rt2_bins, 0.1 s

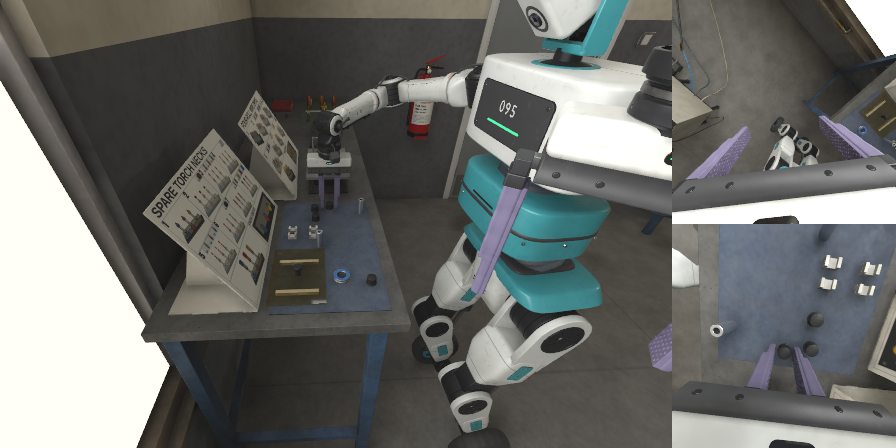R 443 -307 18, 0 0 -100, 100 -7 0, 32. L 306 378 323, 0 0 -100, 76 -65 0, 128. Base. Camera 532 523 542, -11 -80 -59, -99 13 1

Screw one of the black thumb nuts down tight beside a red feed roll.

0 128 128 128 128 128 128 202 128 128 128 128 128 128 0 128 128 128
